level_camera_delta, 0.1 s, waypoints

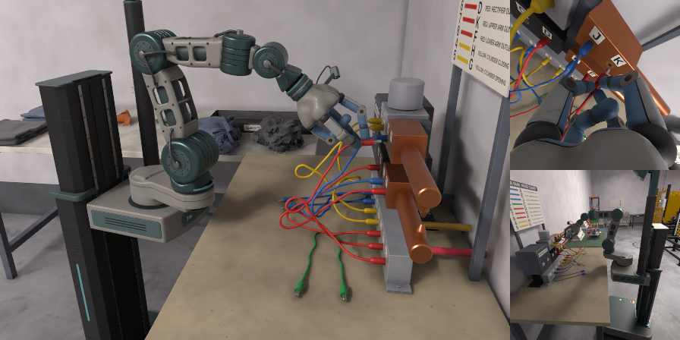R 218 320 941, 72 69 -12, -17 0 -99, 3, tips 0 -13 158, 24 0 157, 0 9 157, 23 0 98. Base. Camera 601, -1 38 93, 100 2 0

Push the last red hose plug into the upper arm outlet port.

R501501501500500500497t500513494i497500499m500486492r500500501 B500500500
